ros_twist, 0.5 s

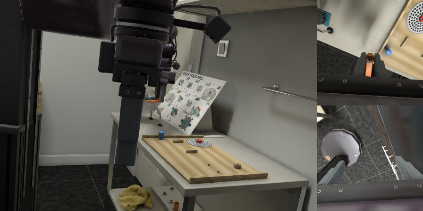R 212 -402 250, 0 0 -100, 0 -100 0, 110. L 293 470 161, 0 -1 -100, 67 -74 1, 17. Base. Camera 222 -759 360, 6 98 -18, 99 -3 13

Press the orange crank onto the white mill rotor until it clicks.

right_twist: {linear: {x: 0.000, y: 0.001, z: 0.000}, angular: {x: 0.00, y: 0.00, z: 0.00}}
right_gripper: {position: 0.110}
left_twist: {linear: {x: -0.047, y: 0.192, z: 0.050}, angular: {x: 0.01, y: 0.01, z: 1.08}}
left_gripper: {position: 0.009}
cmd_vel: {linear: {x: 0.000, y: 0.000}, angular: {z: 0.000}}
